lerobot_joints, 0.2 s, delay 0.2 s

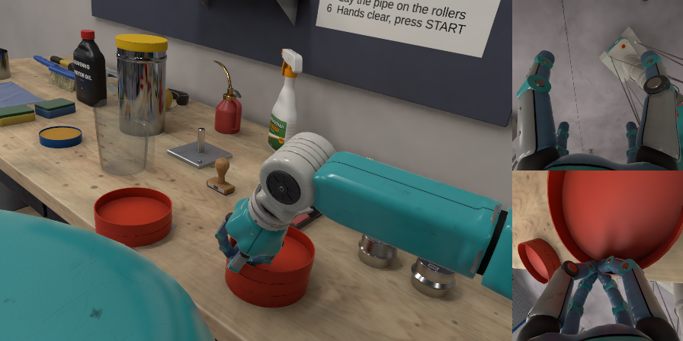R joints 52 61 -53 106 63 -64 -107, 534 -255 968, 44 23 -87, -87 35 -35, 1, tips 0 -7 122, 9 0 121, 0 8 122, -8 0 122. L joints 94 44 -61 107 -76 101 -5, 385 99 1152, 0 0 -100, 0 -100 0, 126, tips 0 73 123, 73 0 123, 0 -73 123, -73 0 123. Torso joints 506. Camera 23 -197 1348, 90 -13 -42, -9 -99 11
{"right_j1.pos": 51.6, "right_j2.pos": 61.0, "right_j3.pos": -52.9, "right_j4.pos": 105.7, "right_j5.pos": 63.3, "right_j6.pos": -63.6, "right_j7.pos": -107.4, "right_grip.pos": 1, "right_thumb_x.pos": 0.0, "right_thumb_y.pos": -6.6, "right_thumb_z.pos": 122.3, "right_index_x.pos": 8.9, "right_index_y.pos": 0.0, "right_index_z.pos": 121.1, "right_middle_x.pos": 0.0, "right_middle_y.pos": 7.8, "right_middle_z.pos": 121.7, "right_ring_x.pos": -7.5, "right_ring_y.pos": 0.0, "right_ring_z.pos": 122.1, "left_j1.pos": 93.6, "left_j2.pos": 43.6, "left_j3.pos": -61.2, "left_j4.pos": 107.1, "left_j5.pos": -75.8, "left_j6.pos": 100.6, "left_j7.pos": -4.8, "left_grip.pos": 100, "left_thumb_x.pos": 0.0, "left_thumb_y.pos": 72.7, "left_thumb_z.pos": 123.1, "left_index_x.pos": 72.8, "left_index_y.pos": 0.0, "left_index_z.pos": 123.1, "left_middle_x.pos": 0.0, "left_middle_y.pos": -72.8, "left_middle_z.pos": 123.1, "left_ring_x.pos": -72.8, "left_ring_y.pos": 0.0, "left_ring_z.pos": 123.1, "t1.pos": 505.7}

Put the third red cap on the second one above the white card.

{"right_j1.pos": 52.1, "right_j2.pos": 61.1, "right_j3.pos": -52.7, "right_j4.pos": 105.9, "right_j5.pos": 63.7, "right_j6.pos": -64.1, "right_j7.pos": -107.3, "right_grip.pos": 0, "right_thumb_x.pos": 0.0, "right_thumb_y.pos": 13.2, "right_thumb_z.pos": 107.4, "right_index_x.pos": -14.3, "right_index_y.pos": 0.0, "right_index_z.pos": 103.9, "right_middle_x.pos": 0.0, "right_middle_y.pos": -18.5, "right_middle_z.pos": 100.6, "right_ring_x.pos": 19.7, "right_ring_y.pos": 0.0, "right_ring_z.pos": 100.9, "left_j1.pos": 93.6, "left_j2.pos": 43.6, "left_j3.pos": -61.2, "left_j4.pos": 107.1, "left_j5.pos": -75.8, "left_j6.pos": 100.6, "left_j7.pos": -4.8, "left_grip.pos": 100, "left_thumb_x.pos": 0.0, "left_thumb_y.pos": 72.7, "left_thumb_z.pos": 123.1, "left_index_x.pos": 72.8, "left_index_y.pos": 0.0, "left_index_z.pos": 123.1, "left_middle_x.pos": 0.0, "left_middle_y.pos": -72.8, "left_middle_z.pos": 123.1, "left_ring_x.pos": -72.8, "left_ring_y.pos": 0.0, "left_ring_z.pos": 123.1, "t1.pos": 505.8}
